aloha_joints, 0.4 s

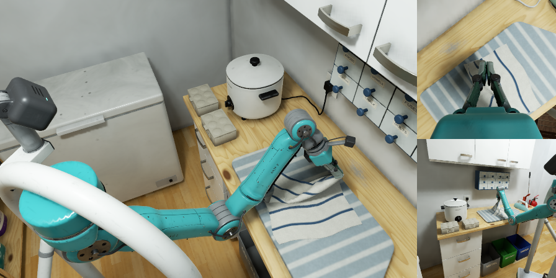R joints 37 44 99 -26 -113 -153, 813 -502 1068, 9 -58 -81, -99 -17 1, 1. Camera 133 -453 1907, 59 35 -73, 42 -90 -9
[0.643, 0.769, 1.722, -0.459, -1.964, -2.678, 0.01]

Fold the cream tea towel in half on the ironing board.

[0.760, 0.754, 1.632, -0.315, -1.958, -2.685, 0.00]
